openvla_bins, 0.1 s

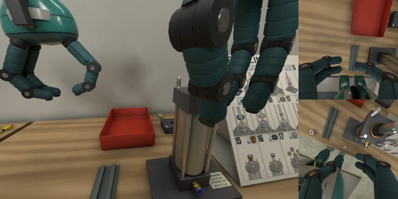R 65 -2 94, 1 95 30, 81 -18 56, 33, tips 0 -26 145, 12 25 147, -12 24 146. L -149 -5 206, 7 94 33, 98 -12 14, 27, tips 0 22 129, 12 -21 131, -12 -21 130. Base. Head -9 17. Camera 241, 0 -96 -30

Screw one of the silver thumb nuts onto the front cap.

127 146 130 128 130 128 67 128 128 128 128 128 128 128 128 128 128 128 128 128 128 128 54 128 128 128 128 128 128 128 128 128 128 128 128 128 128
